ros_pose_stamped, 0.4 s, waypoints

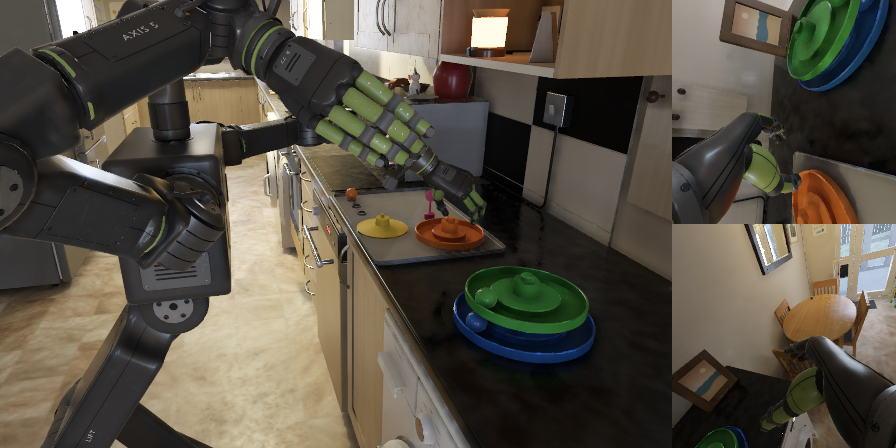R 294 -378 432, 79 6 -61, 8 -100 0, 96, tips 15 -12 123, 21 106 124, 4 106 125, -13 107 122, -28 104 102. L 617 111 121, 42 29 -86, -64 77 -4, 58, tips 15 -11 124, 24 -83 126, 6 -83 125, -10 -40 66, -22 -39 60. Base. Camera 128 -881 528, 18 91 -37, 98 -20 -1
right_pose: {position: {x: 0.2937, y: -0.3781, z: 0.4319}, orientation: {x: -0.895, y: -0.038, z: -0.443, w: 0.016}}
right_gripper: {position: 0.0960}
right_thumb: {thumb_x: 0.0149, thumb_y: -0.0119, thumb_z: 0.1231}
right_index: {index_x: 0.0211, index_y: 0.1056, index_z: 0.1242}
right_middle: {middle_x: 0.0039, middle_y: 0.1062, middle_z: 0.1253}
right_ring: {ring_x: -0.0126, ring_y: 0.1067, ring_z: 0.1216}
right_little: {little_x: -0.0282, little_y: 0.1043, little_z: 0.1022}
left_pose: {position: {x: 0.6167, y: 0.1107, z: 0.1214}, orientation: {x: -0.332, y: 0.906, z: 0.069, w: 0.255}}
left_gripper: {position: 0.0576}
left_thumb: {thumb_x: 0.0149, thumb_y: -0.0106, thumb_z: 0.1244}
left_index: {index_x: 0.0236, index_y: -0.0830, index_z: 0.1255}
left_middle: {middle_x: 0.0062, middle_y: -0.0833, middle_z: 0.1253}
left_ring: {ring_x: -0.0099, ring_y: -0.0403, ring_z: 0.0658}
left_little: {little_x: -0.0216, little_y: -0.0387, little_z: 0.0599}
base: {forward: 0.0000, left: 0.0000, turn_left: 0.000}

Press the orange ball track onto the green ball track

right_pose: {position: {x: 0.2937, y: -0.3773, z: 0.4320}, orientation: {x: -0.895, y: -0.038, z: -0.444, w: 0.016}}
left_pose: {position: {x: 0.6504, y: 0.2409, z: 0.0856}, orientation: {x: -0.389, y: 0.884, z: 0.088, w: 0.243}}
left_gripper: {position: 0.0574}
left_thumb: {thumb_x: 0.0150, thumb_y: -0.0108, thumb_z: 0.1244}
left_middle: {middle_x: 0.0062, middle_y: -0.0835, middle_z: 0.1253}
left_ring: {ring_x: -0.0099, ring_y: -0.0402, ring_z: 0.0653}
left_little: {little_x: -0.0214, little_y: -0.0387, little_z: 0.0600}
base: {forward: -0.0001, left: 0.0000, turn_left: 0.000}
